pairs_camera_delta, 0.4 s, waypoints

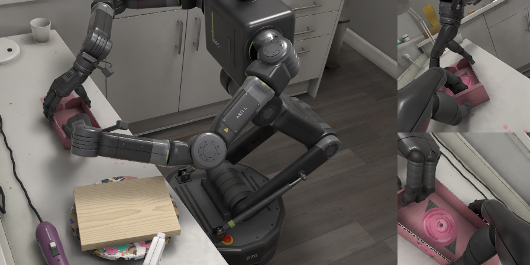R -392 -63 1577, -11 77 63, -80 31 -51, 96, tips 15 -15 121, 21 110 120, 4 108 124, -13 106 122, -28 102 103. L -321 17 1502, -6 44 90, 43 82 -37, 4, tips 17 -39 122, 24 -58 125, 6 -58 124, -10 -43 57, -22 -42 51. Base. Camera 1775, 10 -77 -63

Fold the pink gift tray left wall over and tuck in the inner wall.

R: position x=+1 y=+2 z=+1 rotation rx=+0.3 ry=+0.2 rz=-0.4 grip=-2 thumb thumb_x=-2 thumb_y=+14 thumb_z=+3 index index_x=+1 index_y=-14 index_z=+4 middle middle_x=+0 middle_y=-8 middle_z=+1 ring ring_x=+0 ring_y=-5 ring_z=+1 little little_x=-1 little_y=+0 little_z=+0 | L: position x=-1 y=+15 z=+14 rotation rx=-0.2 ry=+0.4 rz=-0.8 grip=-4 thumb thumb_x=+0 thumb_y=-6 thumb_z=-2 index index_x=-1 index_y=+6 index_z=-2 middle middle_x=+0 middle_y=+5 middle_z=-2 ring ring_x=+0 ring_y=+0 ring_z=+0 little little_x=+0 little_y=+0 little_z=+0 | base forward=+0 left=+0 turn_left=+0.0
